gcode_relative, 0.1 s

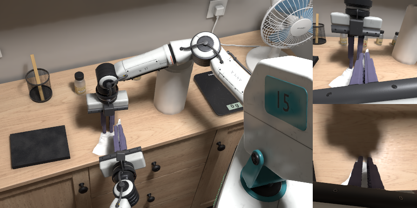R 565 -213 853, -1 1 -100, -82 -57 0, 12. L 505 -176 926, 51 -84 -19, -80 -54 26, 2. Camera 176 516 1962, 19 -62 -76, -92 -39 9

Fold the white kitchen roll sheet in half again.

T1 G91 G1 X1.1 Y-1.1 Z0.0
T2 G91 G1 X6.4 Y2.9 Z-2.7 A-3.6 B4.7 C-0.2 S0.0
